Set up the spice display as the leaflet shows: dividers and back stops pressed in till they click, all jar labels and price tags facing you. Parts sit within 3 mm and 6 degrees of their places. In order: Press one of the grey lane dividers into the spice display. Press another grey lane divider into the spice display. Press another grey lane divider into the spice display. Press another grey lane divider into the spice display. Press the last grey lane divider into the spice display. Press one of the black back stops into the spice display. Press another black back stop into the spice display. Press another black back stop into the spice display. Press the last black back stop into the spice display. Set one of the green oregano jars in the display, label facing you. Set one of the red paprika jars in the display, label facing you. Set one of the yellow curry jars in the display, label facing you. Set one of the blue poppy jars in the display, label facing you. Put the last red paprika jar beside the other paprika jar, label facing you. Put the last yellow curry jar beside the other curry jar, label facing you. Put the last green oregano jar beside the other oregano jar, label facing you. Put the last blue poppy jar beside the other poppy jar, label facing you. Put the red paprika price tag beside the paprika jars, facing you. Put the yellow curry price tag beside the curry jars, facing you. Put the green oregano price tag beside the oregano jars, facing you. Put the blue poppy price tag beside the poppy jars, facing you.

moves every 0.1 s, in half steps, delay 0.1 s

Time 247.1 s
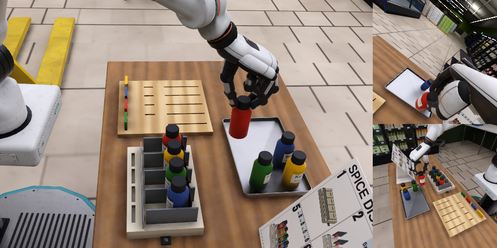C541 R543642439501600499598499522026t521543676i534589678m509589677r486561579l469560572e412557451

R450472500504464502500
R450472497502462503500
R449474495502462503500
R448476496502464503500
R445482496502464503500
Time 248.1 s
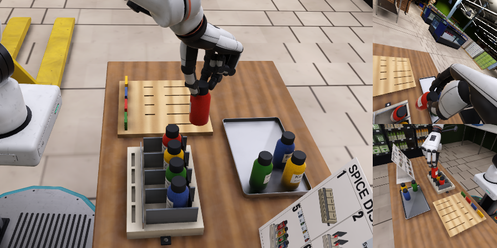C541 R514632438502600500557499582026t521543676i534589678m509589677r486561579l469560572e404555448

R439500495501462504500
R442500495502462506500
R444500494502462506500
R444500494501464504500
R444500494501464504500
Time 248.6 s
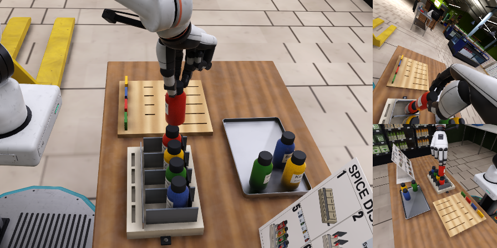C541 R500632437502600501529499596026t522543676i534590678m509589677r486561579l469560572e403555447

R446500495502466506500
R452506496500470507500
R454518499499472506500
R464534499501480504500
R477546499501490504500
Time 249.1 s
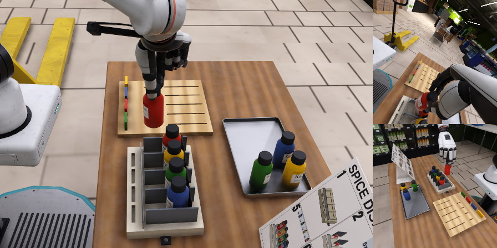C541 R488638435501600501502499600025t522543676i534590678m509589677r486561579l469560572e402555447

R489552498
R494548499
R497540500
R497532500
R497526500
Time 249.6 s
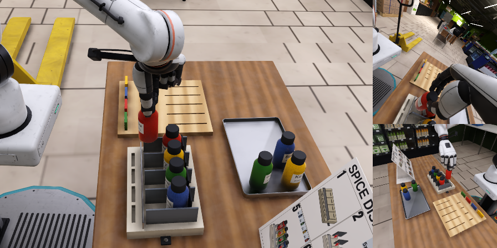C541 R487648435499600502501498600025t522543676i534590678m509589677r486561579l469560572e405556446

R499518498
R498510501
hold
hold
hold
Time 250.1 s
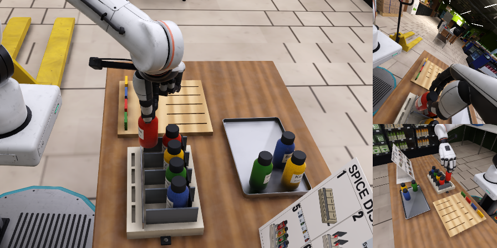C541 R487651435499600501501499600025t522543676i534590678m509589677r486561579l469560572e405556445

R499498498
hold
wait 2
R501504502
R502510503498502501500
R502514503
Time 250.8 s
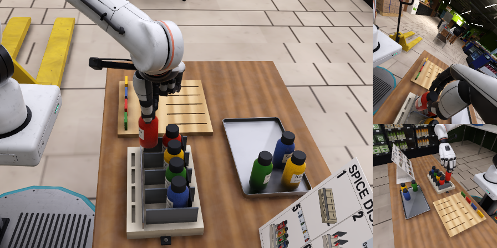C541 R488652435499600501501499600025t522543676i534590678m509589677r486561579l469560572e406556445

R504516502
R506520501
R506524501
R503526500
R501528502
